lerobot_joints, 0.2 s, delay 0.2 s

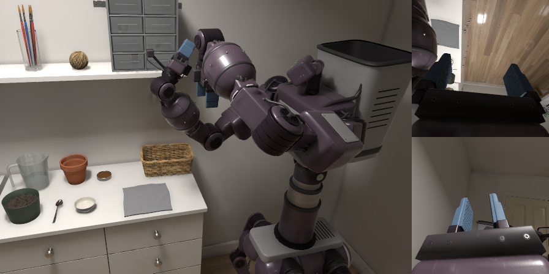R joints 67 1 1 86 7 72 -32, 543 -103 1475, -55 -15 82, 10 96 24, 33. L joints 103 48 -50 97 -71 115 -101, 524 75 1347, 0 0 -100, 0 100 0, 94. Torso joints 252. Camera 801 987 1686, -26 -86 -45, -96 27 4
{"right_j1.pos": 67.4, "right_j2.pos": 1.2, "right_j3.pos": 0.8, "right_j4.pos": 85.7, "right_j5.pos": 6.9, "right_j6.pos": 71.7, "right_j7.pos": -32.5, "right_grip.pos": 35, "left_j1.pos": 102.6, "left_j2.pos": 47.8, "left_j3.pos": -49.7, "left_j4.pos": 97.4, "left_j5.pos": -70.6, "left_j6.pos": 115.2, "left_j7.pos": -101.1, "left_grip.pos": 100, "t1.pos": 251.9}

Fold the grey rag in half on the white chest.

{"right_j1.pos": 64.7, "right_j2.pos": 1.8, "right_j3.pos": -3.0, "right_j4.pos": 79.0, "right_j5.pos": 10.0, "right_j6.pos": 55.1, "right_j7.pos": -25.3, "right_grip.pos": 35, "left_j1.pos": 102.6, "left_j2.pos": 47.8, "left_j3.pos": -49.7, "left_j4.pos": 97.4, "left_j5.pos": -70.6, "left_j6.pos": 115.3, "left_j7.pos": -101.0, "left_grip.pos": 100, "t1.pos": 251.9}
